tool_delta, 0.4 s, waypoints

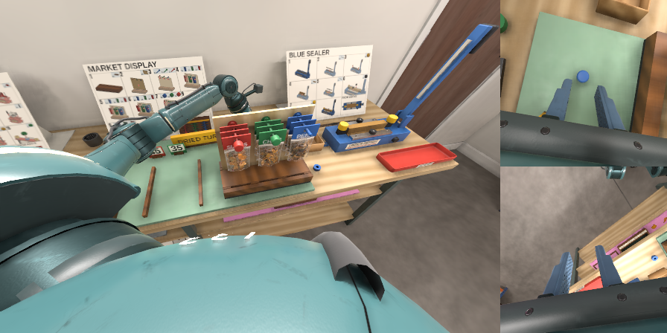R 451 145 74, 0 100 0, -97 0 25, 34. L 27 402 535, 49 87 11, 22 0 -98, 34. Base. Head 25 49. Camera 477, 0 76 65, 100 0 0

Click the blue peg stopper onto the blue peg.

R500500500 L497499549500500499500 B500500500 E501500
